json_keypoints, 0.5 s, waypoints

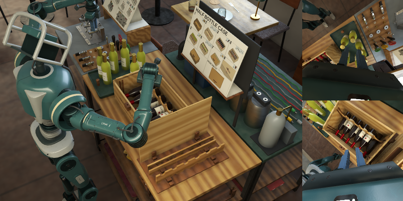R 450 -236 373, 25 40 -88, 68 -72 -14, 20. L 477 351 387, -1 0 -100, 78 62 0, 24. Base. Camera -240 -1199 1483, 41 56 -72, 81 -59 0
{"right": {"points": [420.3, -284.4, 478.6, 436.9, -221.7, 375.7, 463.9, -250.3, 370.3]}, "left": {"points": [478.1, 350.4, 506.7, 494.5, 364.1, 386.6, 460.3, 336.9, 386.8]}, "base": [0.0, 0.0, 0.000]}

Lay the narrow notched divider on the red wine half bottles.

{"right": {"points": [454.9, -438.9, 439.7, 465.9, -396.0, 326.4, 478.3, -433.2, 320.5]}, "left": {"points": [478.3, 350.3, 506.9, 494.7, 364.0, 386.8, 460.5, 336.8, 387.0]}, "base": [0.1, 0.1, 0.000]}
